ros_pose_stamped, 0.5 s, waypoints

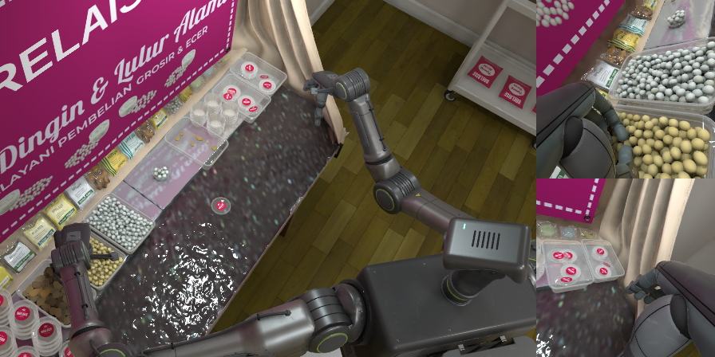R 787 41 963, -1 9 -100, 100 -5 -2, 114, tips 18 -13 147, 25 124 148, 5 125 149, -15 125 145, -33 123 122. L 467 752 799, -1 0 -100, -100 -1 1, 0, tips 20 -41 127, 22 -66 130, 8 -52 82, -12 -49 73, -25 -47 66. Camera -241 645 2327, 48 -25 -84, -22 -96 16
right_pose: {position: {x: 0.7867, y: 0.0407, z: 0.9633}, orientation: {x: -0.723, y: -0.689, z: -0.026, w: 0.036}}
right_gripper: {position: 0.1142}
right_thumb: {thumb_x: 0.0177, thumb_y: -0.0127, thumb_z: 0.1470}
right_index: {index_x: 0.0251, index_y: 0.1241, index_z: 0.1484}
right_middle: {middle_x: 0.0047, middle_y: 0.1247, middle_z: 0.1491}
right_ring: {ring_x: -0.0149, ring_y: 0.1251, ring_z: 0.1447}
right_little: {little_x: -0.0334, little_y: 0.1230, little_z: 0.1224}
left_pose: {position: {x: 0.4675, y: 0.7517, z: 0.7995}, orientation: {x: 0.709, y: -0.705, z: -0.003, w: 0.002}}
left_gripper: {position: 0.0002}
left_thumb: {thumb_x: 0.0203, thumb_y: -0.0410, thumb_z: 0.1275}
left_index: {index_x: 0.0220, index_y: -0.0661, index_z: 0.1295}
left_middle: {middle_x: 0.0079, middle_y: -0.0519, middle_z: 0.0823}
left_ring: {ring_x: -0.0116, ring_y: -0.0488, ring_z: 0.0733}
left_little: {little_x: -0.0254, little_y: -0.0472, little_z: 0.0663}

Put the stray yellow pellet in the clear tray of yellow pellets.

right_pose: {position: {x: 0.7868, y: 0.0408, z: 0.9632}, orientation: {x: -0.723, y: -0.689, z: -0.026, w: 0.036}}
left_pose: {position: {x: 0.4675, y: 0.7517, z: 0.7992}, orientation: {x: 0.710, y: -0.704, z: -0.004, w: 0.002}}
left_gripper: {position: 0.0062}
left_thumb: {thumb_x: 0.0204, thumb_y: -0.0365, thumb_z: 0.1280}
left_index: {index_x: 0.0210, index_y: -0.0742, index_z: 0.1295}
left_middle: {middle_x: 0.0079, middle_y: -0.0519, middle_z: 0.0853}
left_ring: {ring_x: -0.0116, ring_y: -0.0477, ring_z: 0.0764}
left_little: {little_x: -0.0249, little_y: -0.0467, little_z: 0.0689}
